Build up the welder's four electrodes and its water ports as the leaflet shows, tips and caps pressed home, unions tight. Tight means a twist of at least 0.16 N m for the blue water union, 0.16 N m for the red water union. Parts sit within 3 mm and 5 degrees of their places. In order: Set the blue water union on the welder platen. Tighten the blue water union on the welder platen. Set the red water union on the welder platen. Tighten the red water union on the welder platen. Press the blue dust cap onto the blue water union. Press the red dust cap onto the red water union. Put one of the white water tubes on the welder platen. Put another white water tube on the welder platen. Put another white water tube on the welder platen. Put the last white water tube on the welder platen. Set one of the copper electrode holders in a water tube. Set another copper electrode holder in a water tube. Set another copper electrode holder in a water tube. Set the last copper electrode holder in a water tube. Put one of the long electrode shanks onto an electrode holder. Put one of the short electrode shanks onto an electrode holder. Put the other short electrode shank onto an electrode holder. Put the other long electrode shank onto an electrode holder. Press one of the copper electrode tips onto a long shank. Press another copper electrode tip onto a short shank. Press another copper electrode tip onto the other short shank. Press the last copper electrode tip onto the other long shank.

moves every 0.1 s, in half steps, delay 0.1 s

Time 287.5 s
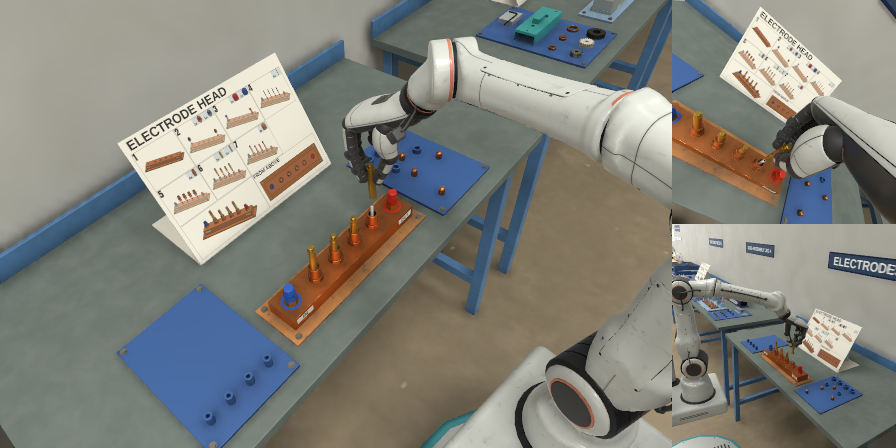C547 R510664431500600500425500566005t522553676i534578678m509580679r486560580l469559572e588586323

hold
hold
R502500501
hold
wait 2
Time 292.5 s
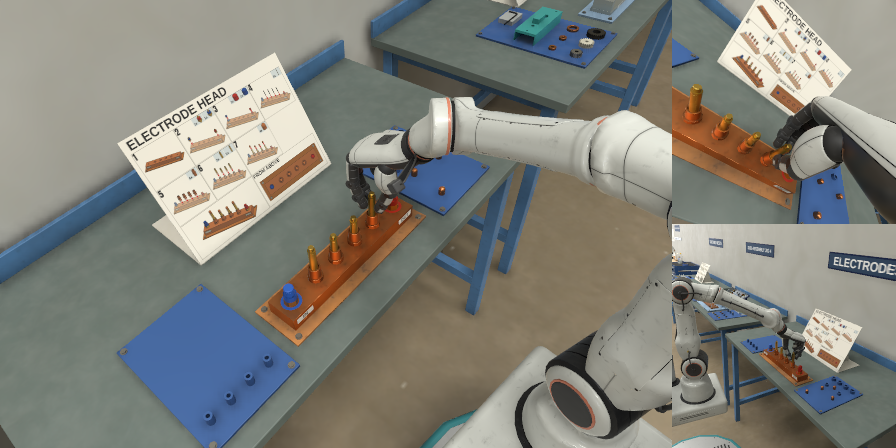C547 R510683431498600507427494568012t521549677i534582678m509583678r486561579l469559572e588586324

R507442504r500497510l501497508
R517444511
R547462531r500500505
R573486552497498498500m500499500r500500503l501500502
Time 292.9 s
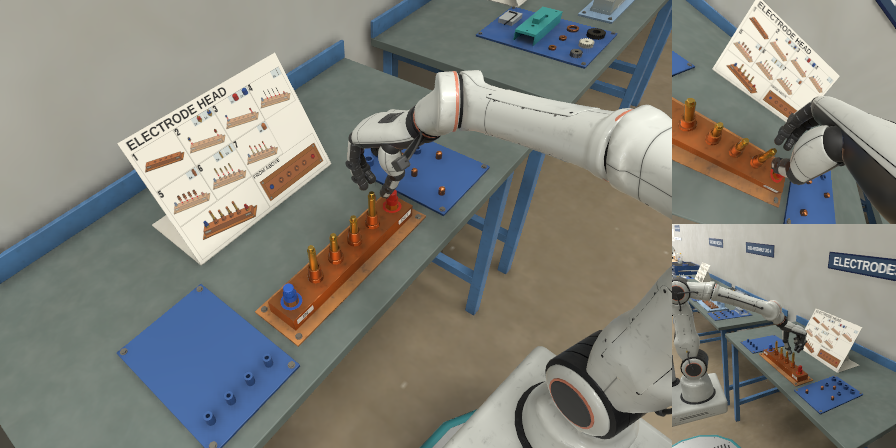C547 R513672433498600507427493568024t521544677i534588678m509589678r486558589l470556580e590587321

R586504563r500500503l500500502
R588514564497498498500l500500503
R587524561497498498500r500500502
R584532559495500497500r500499502l501500502
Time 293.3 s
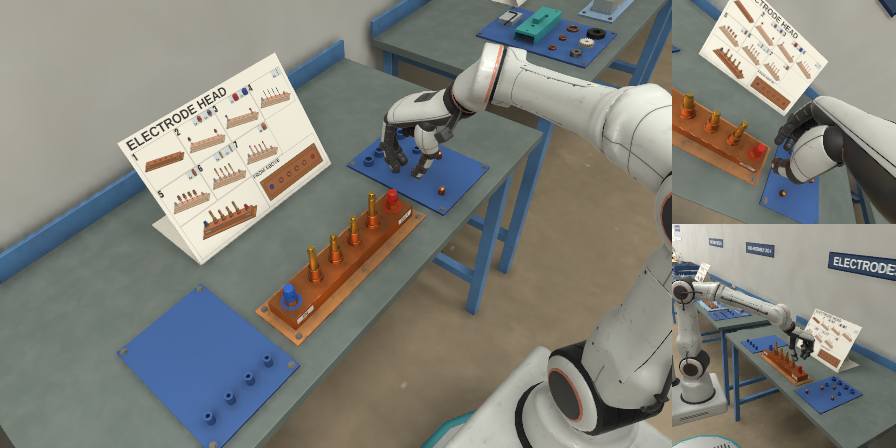C547 R531673446498600505425495567023t521544677i534588678m509589678r486558592l469555583e586586326

R578546556495500497500
R572558551497498498500
R557572540498498496500
R541580528
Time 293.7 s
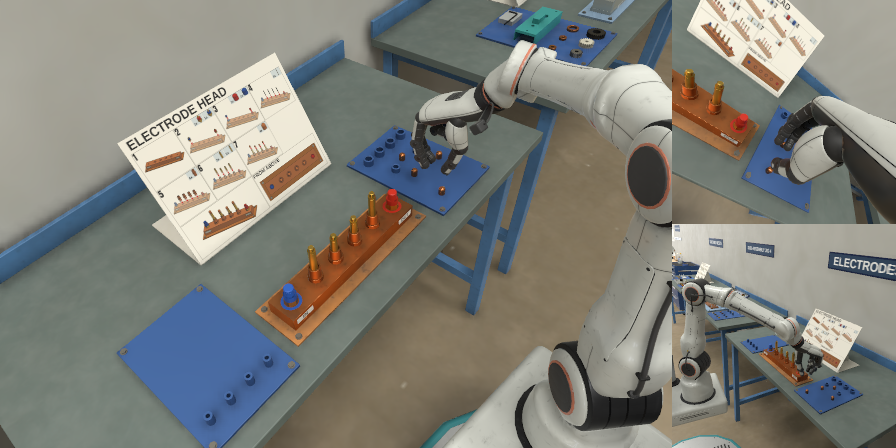C547 R548684458499600500424499566023t521544677i534588678m509588678r486557594l470555584e585587340

R520568513
R506548501
R501526498501500498500
hold
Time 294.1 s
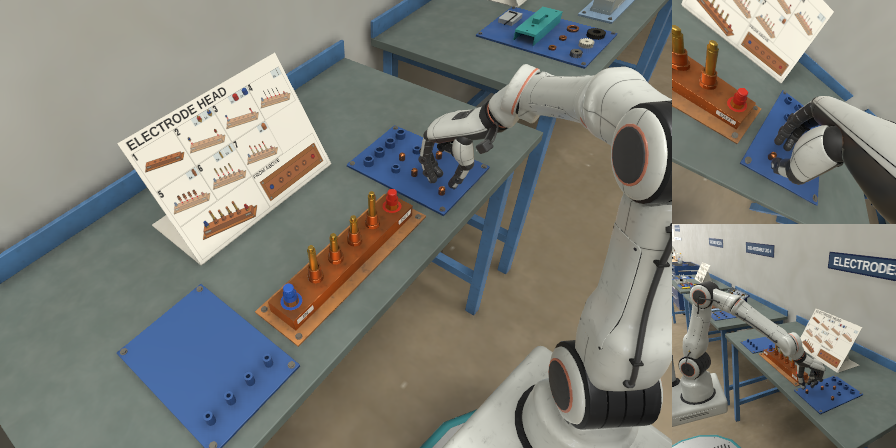C547 R552698461500600500424500565023t521544677i534588678m509588678r486557594l470555584e585589350

hold
hold
hold
hold
hold
